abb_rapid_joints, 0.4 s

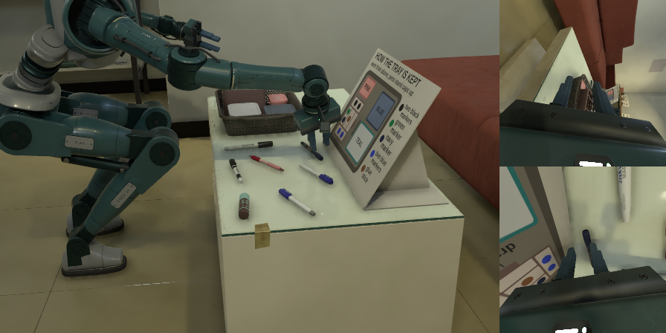R joints 61 50 -63 50 -83 72 74, 576 -416 447, 20 37 -91, -96 -9 -25, 28. L joints 111 104 -134 119 165 -13 -31, 440 352 581, 80 -51 -30, 0 -51 86, 38. Torso joints 3. Base. Camera 98 -1791 988, 19 90 -38, 97 -22 -4
T_ROB_R: MoveAbsJ [61.1,50.4,-62.6,50.3,-83.3,72.1,73.6], vmax, fine, tool0;
T_ROB_R: g_MoveTo 27.7;
T_ROB_L: MoveAbsJ [110.7,103.8,-134.1,118.5,165.0,-12.6,-30.9], vmax, fine, tool0;
T_ROB_L: g_MoveTo 37.5;
Set_torso [3.3];
Set_base [0.0,0.0,0.0];

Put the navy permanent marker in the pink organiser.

T_ROB_R: MoveAbsJ [60.9,50.3,-62.7,50.3,-83.4,71.7,73.5], vmax, fine, tool0;
Set_base [-0.1,0.2,0.0];
